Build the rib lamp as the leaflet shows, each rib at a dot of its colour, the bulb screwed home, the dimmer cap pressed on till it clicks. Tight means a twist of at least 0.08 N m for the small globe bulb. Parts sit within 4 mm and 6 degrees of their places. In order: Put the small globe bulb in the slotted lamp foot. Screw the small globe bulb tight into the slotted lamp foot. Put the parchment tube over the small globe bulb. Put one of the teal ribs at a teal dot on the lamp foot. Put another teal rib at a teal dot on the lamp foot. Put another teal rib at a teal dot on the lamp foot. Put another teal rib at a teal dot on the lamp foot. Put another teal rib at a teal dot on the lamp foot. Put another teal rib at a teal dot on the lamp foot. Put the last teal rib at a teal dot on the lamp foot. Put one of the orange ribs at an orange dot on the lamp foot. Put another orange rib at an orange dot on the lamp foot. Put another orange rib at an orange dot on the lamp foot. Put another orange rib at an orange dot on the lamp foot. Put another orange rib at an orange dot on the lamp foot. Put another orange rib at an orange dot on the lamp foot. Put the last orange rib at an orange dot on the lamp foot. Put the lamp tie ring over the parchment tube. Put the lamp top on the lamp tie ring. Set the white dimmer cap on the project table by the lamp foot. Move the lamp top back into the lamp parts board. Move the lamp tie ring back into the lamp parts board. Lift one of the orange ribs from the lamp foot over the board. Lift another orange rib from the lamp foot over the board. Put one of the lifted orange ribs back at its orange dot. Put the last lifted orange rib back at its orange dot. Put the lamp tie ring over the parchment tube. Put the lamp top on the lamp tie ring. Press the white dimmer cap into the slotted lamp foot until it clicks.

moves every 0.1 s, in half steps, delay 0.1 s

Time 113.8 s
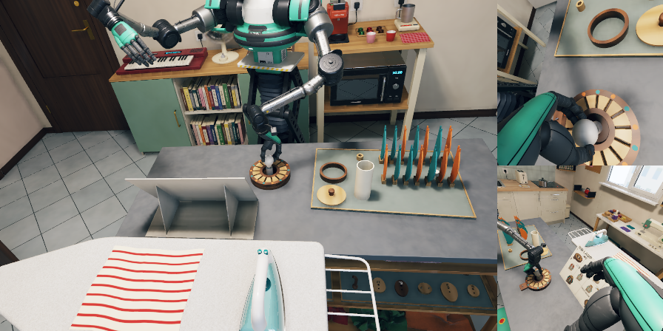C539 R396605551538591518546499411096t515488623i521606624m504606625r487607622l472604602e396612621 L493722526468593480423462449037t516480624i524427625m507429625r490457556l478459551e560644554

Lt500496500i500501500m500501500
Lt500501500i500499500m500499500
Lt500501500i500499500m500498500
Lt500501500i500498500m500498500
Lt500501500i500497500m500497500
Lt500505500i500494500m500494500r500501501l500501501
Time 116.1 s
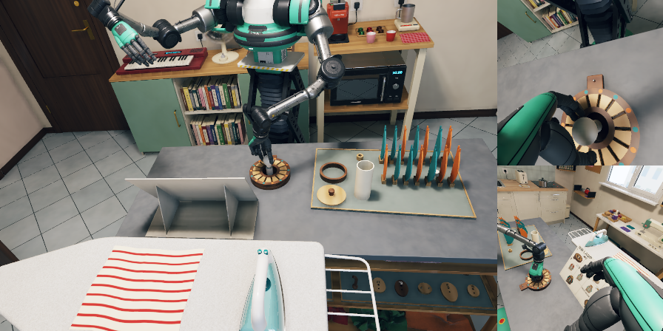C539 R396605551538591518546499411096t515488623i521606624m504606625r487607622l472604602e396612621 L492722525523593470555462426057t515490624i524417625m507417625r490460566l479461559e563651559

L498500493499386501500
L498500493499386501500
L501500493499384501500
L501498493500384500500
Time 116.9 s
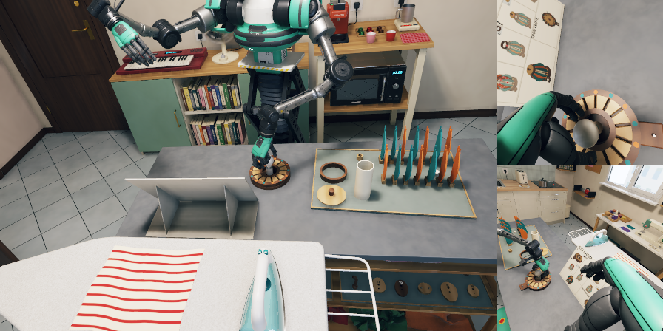C539 R396605551538591518546499411096t515488623i521606624m504606625r487607622l472604602e396612621 L493722524531593521576462553057t515490624i524417625m507417625r490460566l479461559e570656565

L507498498500384500500
L507500501500386500500
L507500501500386500500
L506500503500384500500e474526522
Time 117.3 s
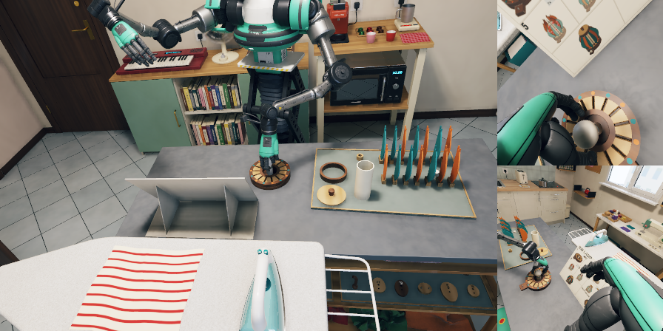C539 R396605551538591518546499411096t515488623i521606624m504606625r487607622l472604602e396612621 L494722524506593537514462592057t515490624i524417625m507417625r490460566l479461559e570660569

L506500506500384500500
L506500506501386499500
L504500507503386500500
L503498508501384501500e450524524
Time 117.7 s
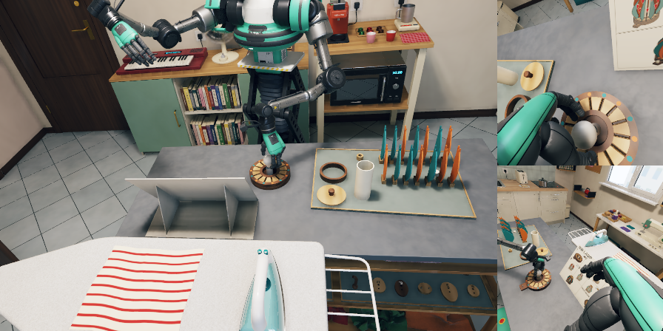C539 R396605551538591518546499411096t515488623i521606624m504606625r487607622l472604602e396612621 L494722524474593527436462567057t515490624i524417625m507417625r490460566l479461559e561668576

L502498510500388500500e450522524
L499498507501408499500e454516520
L497500506503432500500t500497500i500503500m500502500
L500500503501462499500t500495500i500505500m500505500
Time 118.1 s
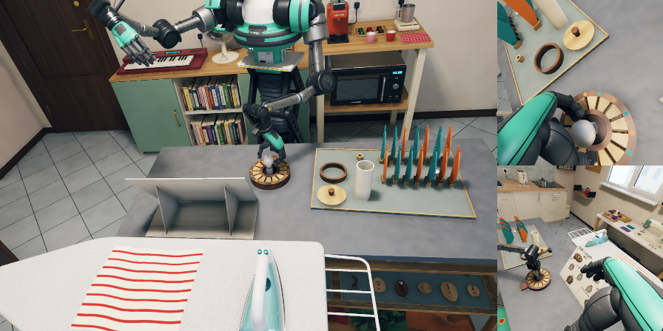C539 R396605551538591518546499411096t515488623i521606624m504606625r487607622l472604602e396612621 L494722525462593503408462508057t515489624i524417625m507417625r490460566l479461559e552671580

Lt500495500i500505500
Lt500495500i500505500m500505500
Lt500496500i500505500m500504500
Lt500496500i500505500m500504500
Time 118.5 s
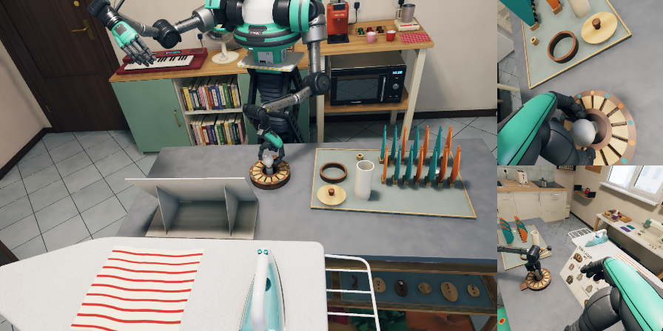C539 R396605551538591518546499411096t515488623i521606624m504606625r487607622l472604602e396612621 L494722525463593499407463497046t515484624i524424625m507423625r490460566l479461559e551671581

Lt500496500i500505500m500499500
Lt500496500i499500500
Lt500496500i500499500
Lt499496500
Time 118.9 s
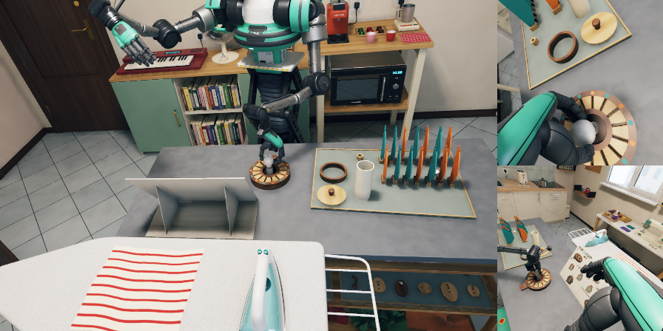C539 R396605551538591518546499411096t515488623i521606624m504606625r487607622l472604602e396612621 L494722525463593499407463498040t516478624i524425625m507422625r490460566l479461559e551671581

Lt499496500
Lt500501500
Lt500496499i499504500m500503500
Lt501493498i499505499m499504499r500500497l500500497
L500500500500504500500t500494499i499504500m500503500l501500497
L500500500500522500500t500494499i500504499m500503499r500500497
L500500497500548500500t500492498m500503499r500500497l501499498
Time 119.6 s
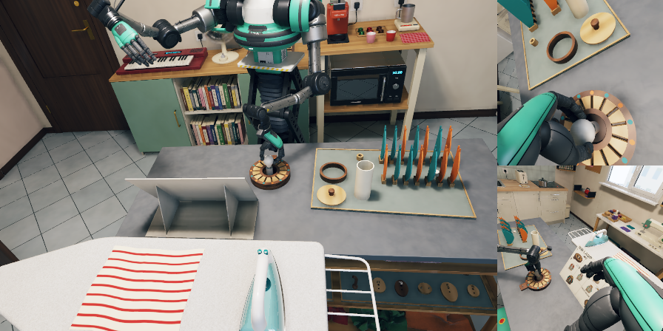C539 R396605551538591518546499411096t515488623i521606624m504606625r487607622l472604602e396612621 L494722525463593502407463503037t515477624i524426626m506423625r490460563l479461557e552671580

L498502496500578500500t500491498i500505499m500504499r500500497l500500498
L498502493500602500500t500490498i499505499r500500497l500500498
L498500493500612500500r500500497l500500498e553474470
L498502493500614500500t500489498i499505499m500505499l500499498
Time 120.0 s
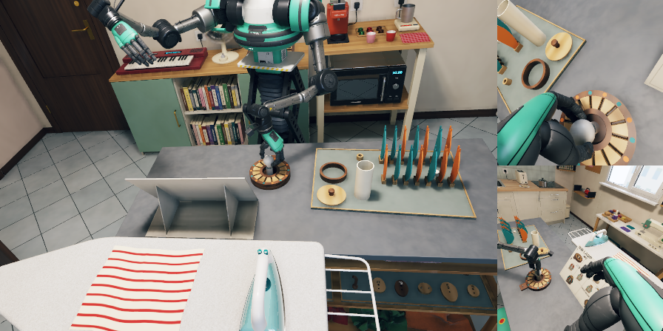C539 R396605551538591518546499411096t515488623i521606624m504606625r487607622l472604602e396612621 L494722525471593524428462559036t515477624i524427625m506424625r491460560l479460554e560668576

L497502494500614500500t500487497i499506499r500499497l500499498
L497502494500616500500t500485497l500499498
L497502497499616499500
L497502497497614500500t500486497r499499499l500499499e529468475
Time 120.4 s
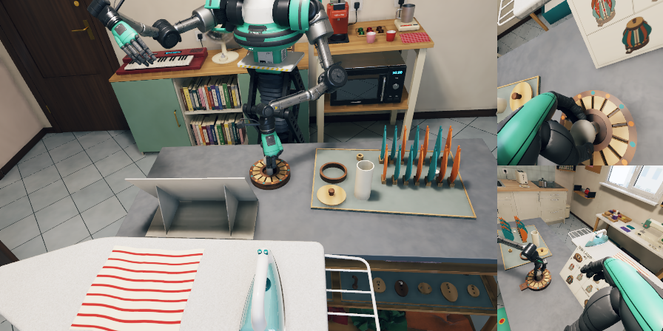C539 R396605551538591518545499411096t515488623i521606624m504606625r487607622l472604602e396612621 L493722525498592538494462592036t516477624i523428625m506425625r491459557l478459552e567662571

L497502497499614501500l500499499
L497502497500614500500r499498499
L497504497500614500500
L497504497500614500500t497485497
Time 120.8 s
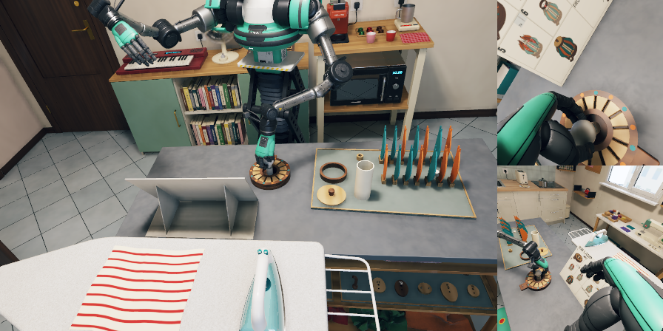C539 R396605551538591518546499411096t515488623i521606624m504606625r487607622l472604602e396612622 L493722525527592528563462567036t517478624i524428625m506426624r490458556l478458551e570656566

L497502500499614501500
L497502500499614501500
L499504499499614501500
L500504500500616500500
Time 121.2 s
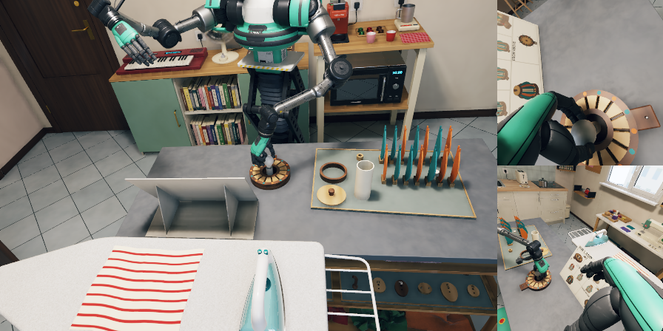C539 R396605551538591518546499411096t515488623i521606624m504606625r487607622l472604602e396612621 L493722525538592500592462500036t517478624i524428625m507426624r490457556l478458551e568653562

L500502500500616500500
L500504500500614500500t495485497i500505500m500502500
L501504499500614500500
L503504500500616500500
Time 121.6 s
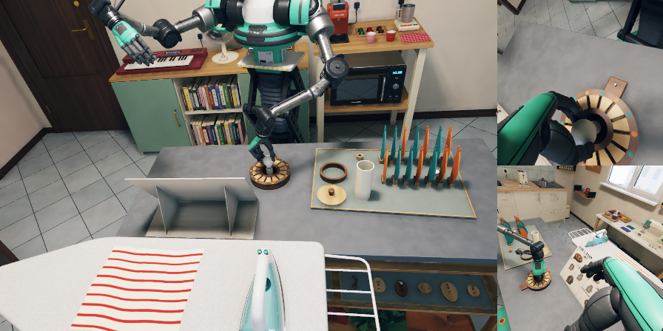C539 R396605551538591518546499411096t515488623i521606624m504606625r487607622l472604602e396612621 L493722526529592475570462440036t517477624i525427625m507425625r490457556l478458551e565651560

L503504500501616499500
L503504500501616499500
L504504498501616499500t496486496i498506499m500505499
L504504498501616499500
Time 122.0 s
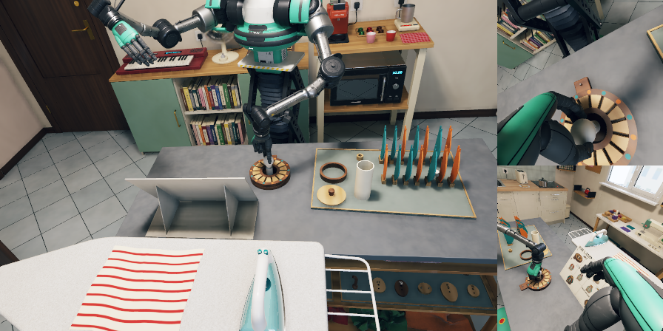C539 R396605551538591518546499411096t515488623i521606624m504606625r487607622l472604602e396612621 L494722525497593462494462408036t515476624i525426626m507424625r490457556l478458551e560648557

L504506498501616499500e490480485
L501504499500612500500
L501504499500592500500t499487497
L500504500500568497500
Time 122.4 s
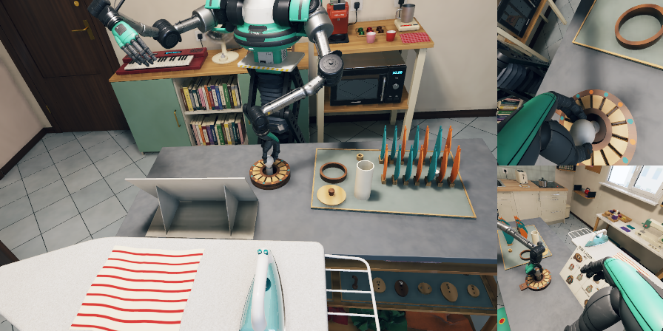C539 R396605551538591518546499411096t515488623i521606624m504606625r487607622l472604602e396612621 L494722525471592474433462437036t514477624i524427625m507424625r490457556l478458551e560644554

L500504503500538497500
hold
hold
hold
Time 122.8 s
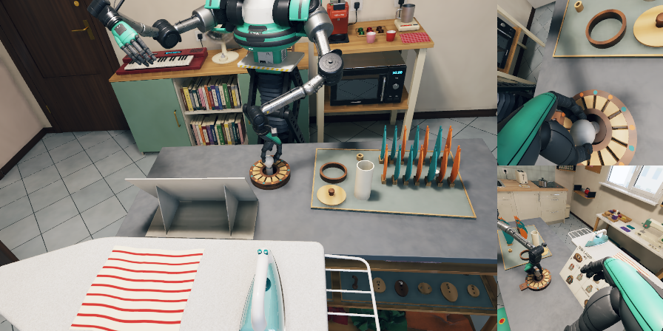C539 R396605551538591518546499411096t515488623i521606624m504606625r487607622l472604602e396612621 L494722525468593479422462449036t514477624i524427625m507425625r490457556l478458551e560643554

Lt500493499i500503500m500502500
Lt500499500i500499500m500500501
Lt500501500m500499500
Lt500501500i500498500m500498500
Lt499501500i500498500m500497500
Lt499501500i500497500m500497500
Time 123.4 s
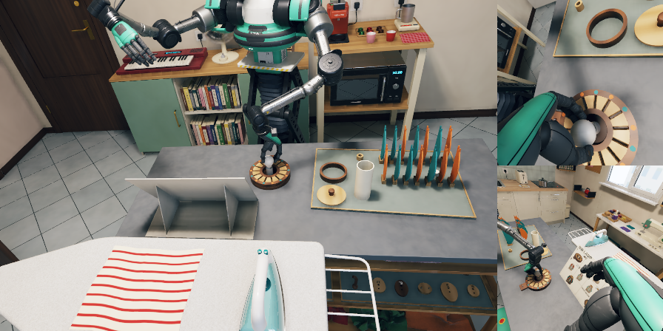C539 R396605551538591518546499411096t515488623i521606624m504606625r487607622l472604602e396612621 L494723525469593480423463449042t514481624i524425625m507423625r490457556l478458551e560644554

Lt500509500i500492500m500492500r500500503l500501503
Lt501511500m500494500r500501504
Lt501508500i499495500m500497500r500502507l501502506
Lt501502500l500501503
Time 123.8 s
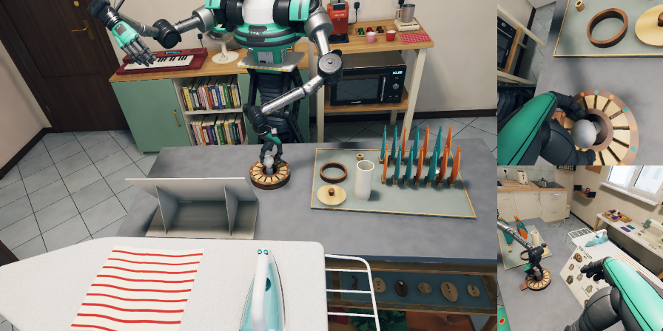C539 R396605551538591518546499411096t515488623i521606624m504606625r487607622l472604602e396612621 L494723525469593479423463449058t514490625i524418625m507416625r490459560l478459554e560644554

L499498501500488500500r500500503l500500503
L497498503500466500500r500500502l500500502
L496500504500438500500r500500502
L494500503499410501500
